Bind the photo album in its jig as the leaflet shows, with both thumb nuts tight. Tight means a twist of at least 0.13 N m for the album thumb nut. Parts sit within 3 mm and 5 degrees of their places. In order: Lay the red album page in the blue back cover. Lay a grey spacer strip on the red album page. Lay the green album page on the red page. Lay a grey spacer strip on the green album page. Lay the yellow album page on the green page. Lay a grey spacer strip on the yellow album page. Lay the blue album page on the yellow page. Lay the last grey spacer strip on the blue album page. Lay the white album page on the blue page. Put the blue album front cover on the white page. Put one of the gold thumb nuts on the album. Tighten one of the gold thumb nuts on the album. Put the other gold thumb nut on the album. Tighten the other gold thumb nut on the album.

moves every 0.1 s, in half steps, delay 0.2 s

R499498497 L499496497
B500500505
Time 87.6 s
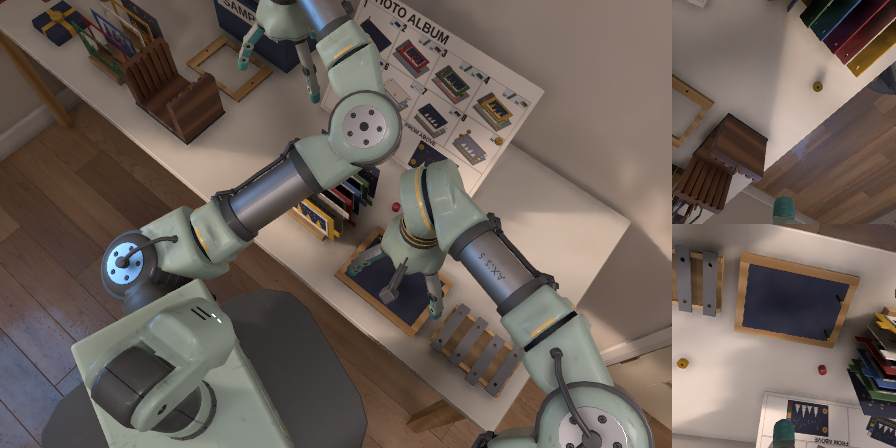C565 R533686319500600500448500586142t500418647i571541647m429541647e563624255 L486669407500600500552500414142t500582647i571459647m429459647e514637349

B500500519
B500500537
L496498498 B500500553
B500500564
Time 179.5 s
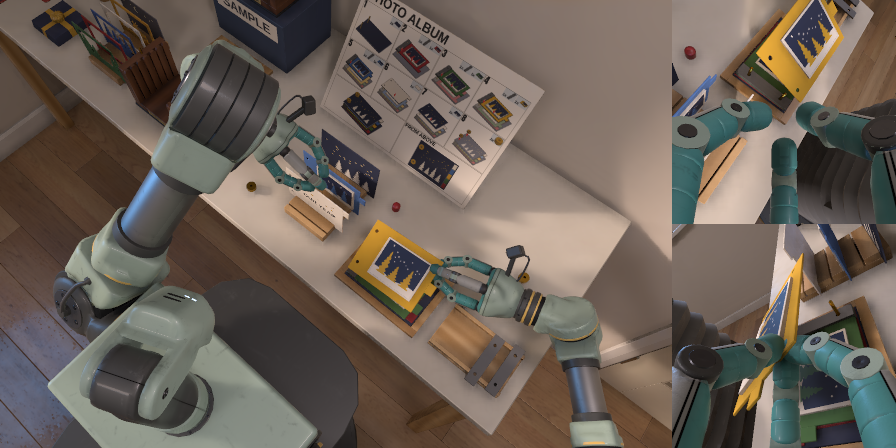C565 R553717329415521548535591522000t500492645i505504645m495504646e593696232 L498689361566567465526437427019t500518647i515491647m485491647e475602332

R506530507471504523500
R504528506469504522500
R504522506469504522500
R502520505472504521500
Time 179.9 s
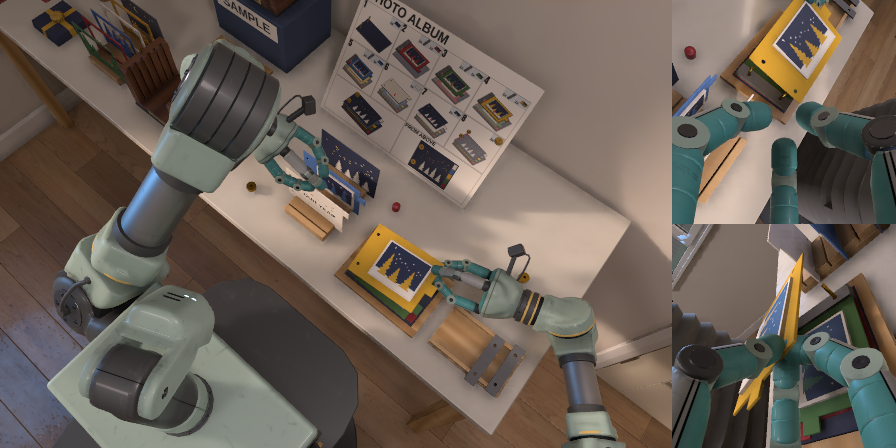C565 R555722330413518546523597506000t500492645i505504645m495504646e592698236 L498689361566567465526437427019t500518647i515491647m485491647e475602332

R502514505478502517500
R499510502485502509500
hold
R498500499497500501500
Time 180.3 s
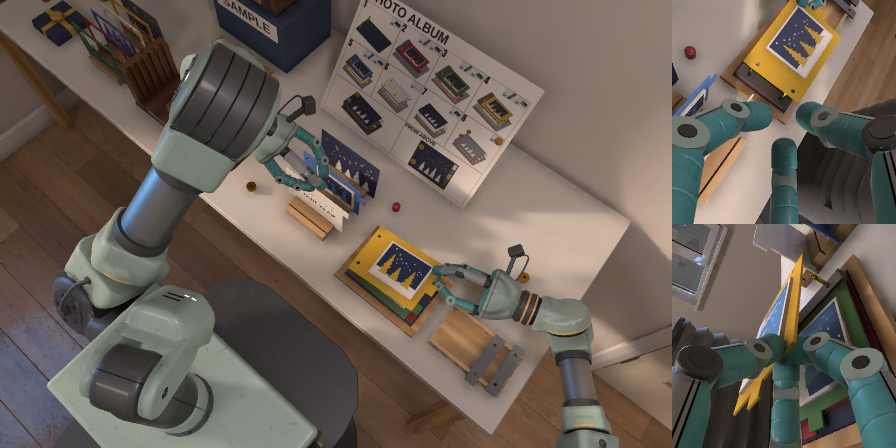C565 R556726331412515545512599491000t500492645i505504645m495504646e591699238 L498689360566567465526437427019t500518647i515491647m485491647e475602332

hold
hold
hold
R497498501
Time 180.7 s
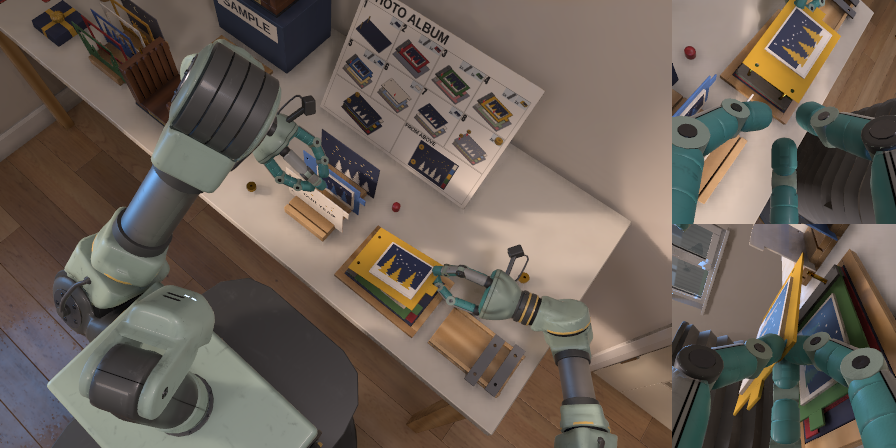C565 R556726331412515545511599489000t500492645i505504645m495504646e591700238 L498689360566567465526437427019t500518647i515491647m485491647e475602332

R496502498500502500500
R496506498502504501500
R496510498
R498512499502504501500
R498512499502504501500
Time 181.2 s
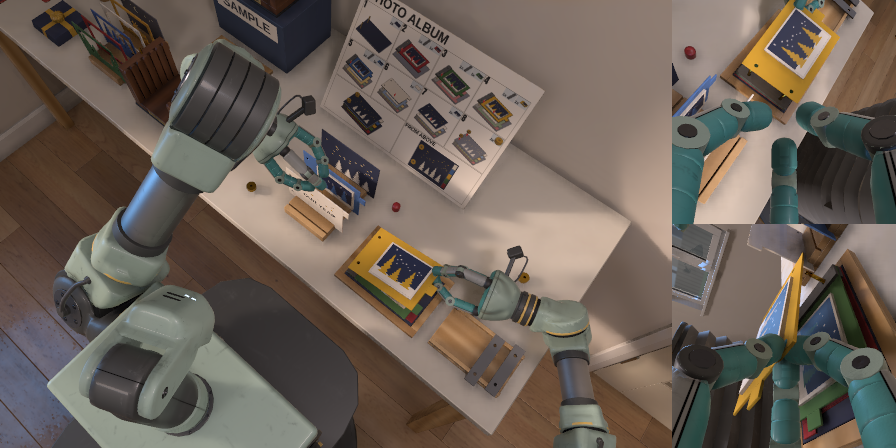C565 R556727331412514546510599489000t500492645i505504645m495504646e591700238 L498689361566567465526437427019t500518647i515491647m485491647e475602332

R496510498502504501500
R496506498502504501500
hold
hold
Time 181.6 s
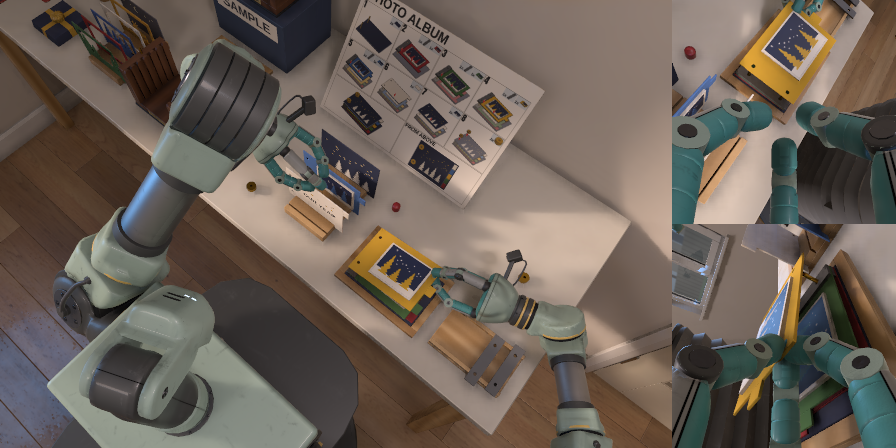C565 R556729331413513548509599490000t500492645i505504645m495504646e591702237 L498689361566567465526437427019t500518647i515491647m485491647e475602332

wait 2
R497502501
R497504501
R497508501
R496508500
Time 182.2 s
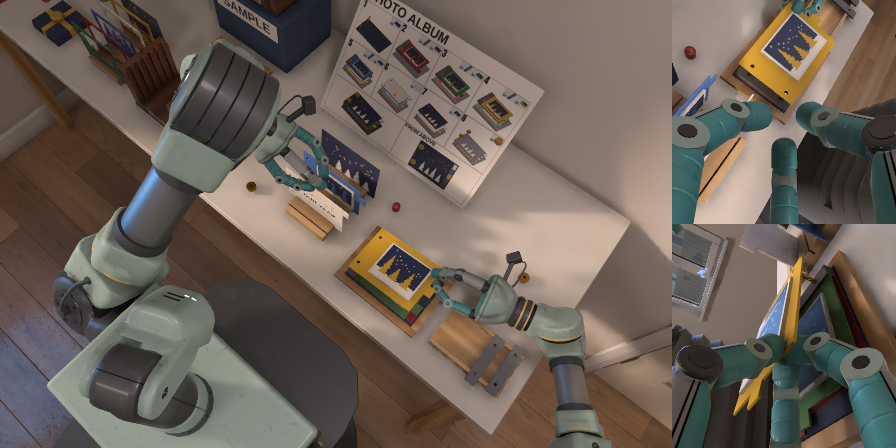C565 R556730331413513548509599490000t500492645i505504645m495504646e590703237 L498689361566567465526437427019t500518647i515491647m485491647e475602332

R496508500
R496508500
R497506501498498499500
R497504501497498497500
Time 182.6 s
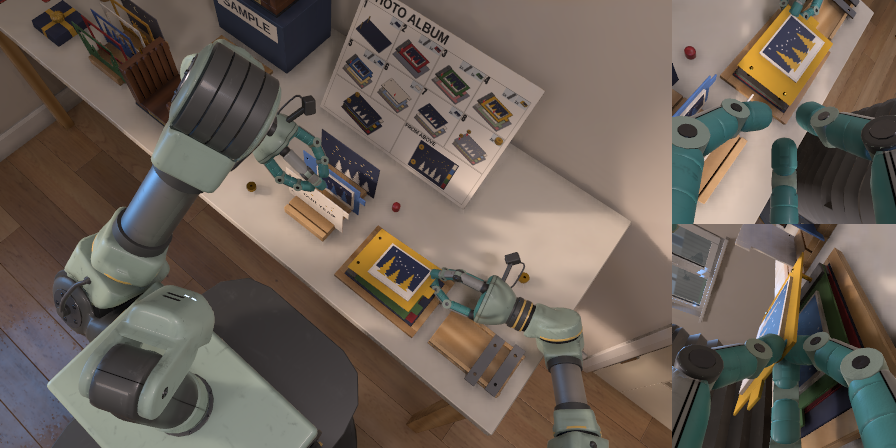C565 R556732331413513548509599490000t500493645i505504645m495504646e590704237 L498689361566567465526437427019t500518647i515491647m485491647e475602332

R496504500
R496502500496500494500
R496504500
R497502501495500496500
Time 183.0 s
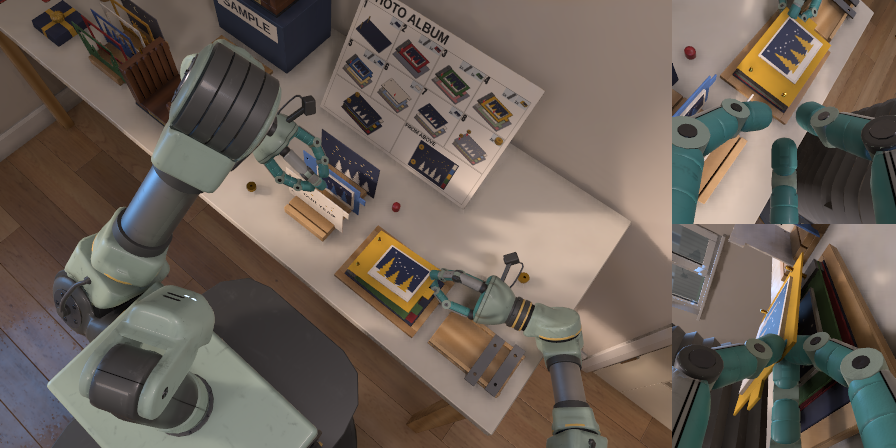C565 R556733331413515548510599489000t500493645i505504645m495504646e590703238 L498689361566567465526437427019t500518647i515491647m485491647e475602332

R496502498497500497500
hold
R496498498
hold
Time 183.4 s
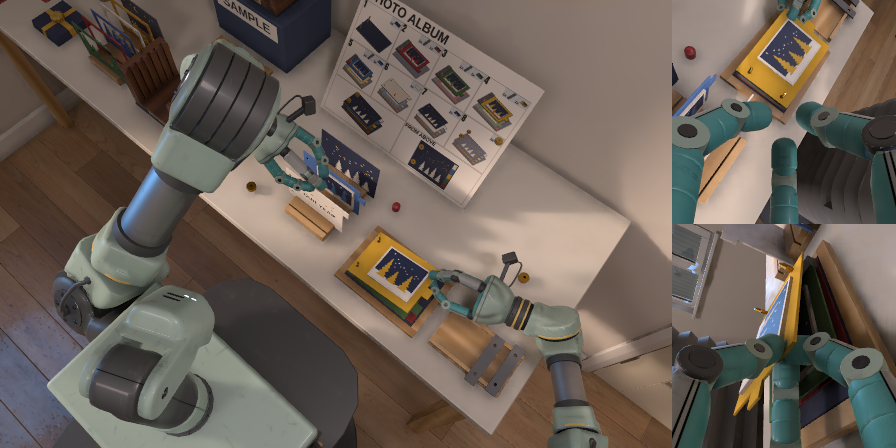C565 R556734331414517547513598487000t500493645i505504645m495504646e590703238 L498689361566567465526437427019t500518647i515491647m485491647e475602332

hold
Rt500516491i481488486m519488485
Rt500499500i499500500m501500500
Rt500498500i501501500m499501500
Rt500498500i502501500m498501500
